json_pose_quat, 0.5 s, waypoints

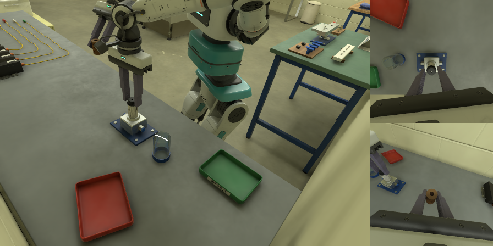R 563 18 1048, 54 47 -69, 66 -76 0, 32. L 484 294 978, 0 0 -100, 57 -82 0, 40. Base. Camera 589 918 1417, -33 -69 -64, -93 36 10
{"right": {"position": [0.563, 0.018, 1.048], "rotation": [0.137, -0.862, -0.322, -0.366], "gripper": 0.032}, "left": {"position": [0.484, 0.294, 0.978], "rotation": [0.002, -0.955, -0.296, -0.001], "gripper": 0.040}, "base": [0.000, 0.000, 0.000]}

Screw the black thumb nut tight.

{"right": {"position": [0.563, 0.017, 1.049], "gripper": 0.028}, "left": {"position": [0.485, 0.294, 0.979], "rotation": [0.003, -0.851, -0.525, -0.001], "gripper": 0.008}}
